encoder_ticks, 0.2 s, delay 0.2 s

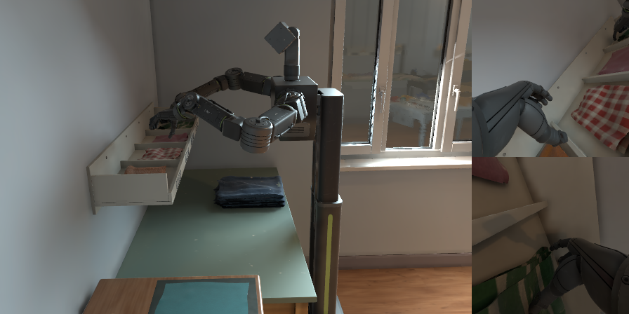R joints 102 48 -118 85 44 -56 48, 663 -358 356, 13 -49 -86, 99 6 12, 64, tips 11 -13 102, 24 92 102, 5 33 54, -8 31 49, -19 32 46. L joints 74 67 -63 118 61 -48 33, 563 206 477, 38 -18 -91, -82 39 -42, 60, tips 12 -3 104, 18 -76 105, 3 -76 105, -11 -76 102, -22 -74 92. Torso joints 857. Base. Camera 251 1741 867, 2 -95 -31, -100 -2 -2
3206,2593,709,3017,2550,1410,2593,64,11,-13,102,24,92,102,5,33,54,-8,31,49,-19,32,46,2891,2809,1327,3389,2738,1506,2419,60,12,-3,104,18,-76,105,3,-76,105,-11,-76,102,-22,-74,92,857,0,0,2048

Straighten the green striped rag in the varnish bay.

3224,2602,715,3033,2561,1395,2580,64,14,-14,102,24,92,101,5,33,54,-8,31,49,-18,31,46,2891,2810,1327,3390,2738,1506,2419,60,12,-3,104,18,-76,105,3,-76,105,-11,-76,102,-24,-77,91,857,0,0,2048
